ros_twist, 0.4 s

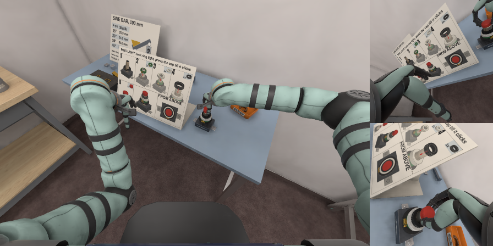R 545 -100 975, 0 0 -100, 99 14 0, 26, tips 12 19 104, 18 57 106, 3 59 106. L 432 193 1064, 0 0 -100, -100 0 0, 81, tips 13 10 103, 18 -89 104, 3 -90 105. Base. Head 0 50. Camera 91 -1 1463, 61 0 -79, 0 -100 0

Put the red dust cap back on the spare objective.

right_twist: {linear: {x: -0.001, y: 0.000, z: -0.011}, angular: {x: 0.00, y: 0.00, z: 0.00}}
right_gripper: {position: 0.008}
right_thumb: {thumb_x: 0.000, thumb_y: 0.000, thumb_z: 0.000}
right_index: {index_x: 0.000, index_y: 0.000, index_z: 0.000}
right_middle: {middle_x: 0.000, middle_y: 0.000, middle_z: 0.000}
left_twist: {linear: {x: 0.000, y: 0.000, z: 0.000}, angular: {x: 0.00, y: 0.00, z: 0.00}}
left_gripper: {position: 0.081}
left_thumb: {thumb_x: 0.000, thumb_y: 0.000, thumb_z: 0.000}
left_index: {index_x: 0.000, index_y: 0.000, index_z: 0.000}
left_middle: {middle_x: 0.000, middle_y: 0.000, middle_z: 0.000}
cmd_vel: {linear: {x: 0.000, y: 0.000}, angular: {z: 0.000}}
head: {pan: 0.00, tilt: 0.00}
